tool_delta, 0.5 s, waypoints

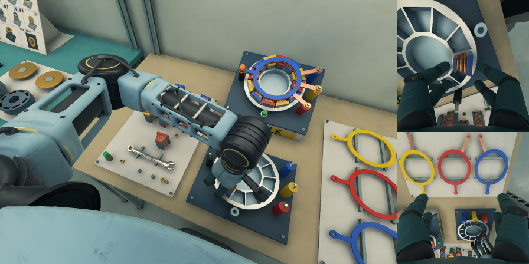R 450 310 136, 0 100 0, -38 0 -93, 112, tips 19 -66 131, 19 66 131, -19 66 131, -19 -66 131. L 73 485 166, -2 100 5, -79 2 -61, 42, tips 19 29 131, 19 -29 131, -19 -29 131, -19 29 131. Base. Camera 1441, 0 83 55, 100 0 0

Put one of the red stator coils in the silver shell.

R500500500i500500500 L446513450499501488500i500500500m500500500r500500500 B500500500
